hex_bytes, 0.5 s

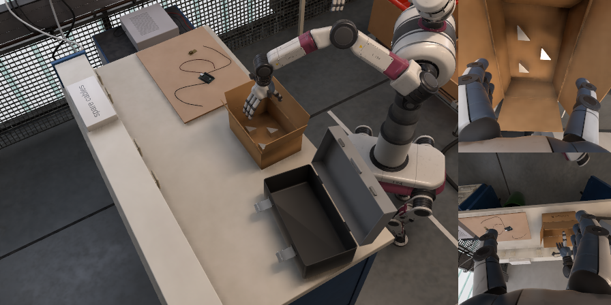R 341 1190 1719, -27 95 -15, 48 0 -88, 126, tips 0 -75 145, 23 74 147, 0 74 147, -23 74 147. L 53 1441 1344, 1 100 0, 88 -1 48, 126, tips 0 82 141, 23 -80 143, 0 -80 143, -23 -80 143. Camera 2525, -5 79 61, 100 7 0

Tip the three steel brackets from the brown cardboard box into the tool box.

8008008008008008000008008008008008008008008008008008008008197EFD42800800800000800800800800800800800800800800800800
